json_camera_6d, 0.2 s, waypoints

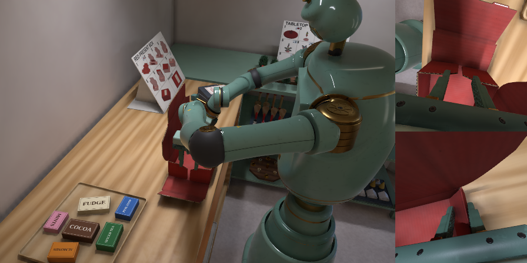R -14 6 1304, -49 65 58, 27 -53 81, 26. L -30 115 1102, -7 81 58, -96 -20 17, 43. Base. Camera 1597, 5 -82 -56
{"right": {"position": [-0.014, 0.006, 1.304], "rotation": [-0.828, -0.554, -0.087, 0.266, -0.525, 0.808], "gripper": 0.026}, "left": {"position": [-0.030, 0.115, 1.102], "rotation": [-0.254, 0.543, -0.800, -0.964, -0.203, 0.169], "gripper": 0.043}, "base": [0.000, 0.000, 0.000]}

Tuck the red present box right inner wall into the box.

{"right": {"position": [-0.017, 0.011, 1.314], "rotation": [-0.832, -0.548, -0.086, 0.267, -0.532, 0.803], "gripper": 0.016}, "left": {"position": [-0.031, 0.123, 1.107], "rotation": [-0.256, 0.540, -0.802, -0.964, -0.199, 0.174], "gripper": 0.045}, "base": [0.000, 0.000, 0.000]}
